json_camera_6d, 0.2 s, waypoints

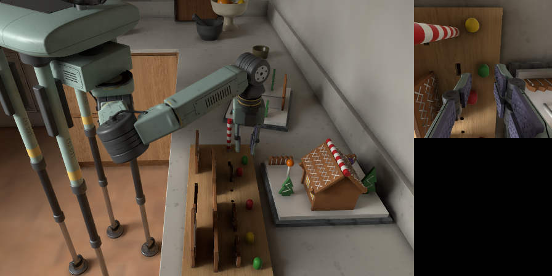R 115 23 987, 0 81 59, 100 0 0, 31. Base. Camera 682, 0 -81 -59
{"arm": {"position": [0.115, 0.023, 0.987], "rotation": [-0.001, -0.588, 0.809, 1.000, -0.001, 0.001], "gripper": 0.031}, "base": [0.000, 0.000, 0.000]}

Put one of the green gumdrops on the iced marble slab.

{"arm": {"position": [0.114, 0.032, 0.993], "rotation": [-0.001, -0.586, 0.811, 1.000, -0.003, -0.001], "gripper": 0.031}, "base": [0.000, 0.000, 0.000]}
